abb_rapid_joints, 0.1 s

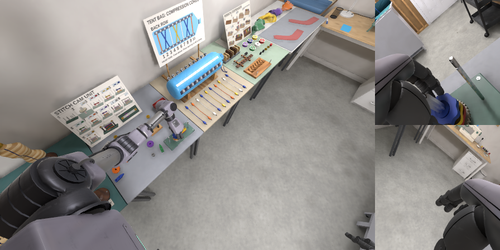R joints -8 58 125 41 -69 32, 455 -425 329, 0 0 -100, 100 0 0, 96, tips 15 -12 123, 26 105 124, 5 106 125, -16 106 122, -40 102 103. L joints 15 24 69 61 -93 -102, 419 365 65, 0 -2 -100, 4 100 -2, 42, tips 15 -16 124, 23 -74 126, 5 -72 125, -12 -43 56, -28 -40 50. Torso joints 802. Base. Head 45 62. Camera 205 45 916, 33 33 -88, 71 -71 0
T_ROB_R: MoveAbsJ [-7.7,58.4,125.0,40.5,-68.7,31.6], vmax, fine, tool0;
T_ROB_R: g_MoveTo 96.0;
T_ROB_R: Set_thumb [15.0,-12.0,123.1];
T_ROB_R: Set_index [25.9,105.4,124.4];
T_ROB_R: Set_middle [5.0,106.2,125.3];
T_ROB_R: Set_ring [-16.1,106.2,121.7];
T_ROB_R: Set_little [-39.7,102.0,103.2];
T_ROB_L: MoveAbsJ [14.7,24.4,69.0,60.8,-93.1,-101.6], vmax, fine, tool0;
T_ROB_L: g_MoveTo 42.3;
T_ROB_L: Set_thumb [15.3,-15.7,124.1];
T_ROB_L: Set_index [22.9,-73.7,125.9];
T_ROB_L: Set_middle [5.0,-72.2,125.3];
T_ROB_L: Set_ring [-11.8,-43.0,55.6];
T_ROB_L: Set_little [-27.7,-40.1,50.4];
Set_torso [801.6];
Set_base [0.0,0.0,0.0];
Set_head [45.0,62.1];

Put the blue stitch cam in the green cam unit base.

T_ROB_L: MoveAbsJ [14.7,24.2,68.8,60.5,-92.9,-101.7], vmax, fine, tool0;
T_ROB_L: g_MoveTo 27.6;
T_ROB_L: Set_thumb [16.5,-28.4,122.2];
T_ROB_L: Set_index [21.9,-65.3,124.5];
T_ROB_L: Set_middle [5.0,-67.1,124.0];
T_ROB_L: Set_ring [-11.7,-43.0,55.5];
T_ROB_L: Set_little [-27.5,-40.2,50.3];
Set_base [0.1,0.0,0.0];
Set_head [45.2,61.9];
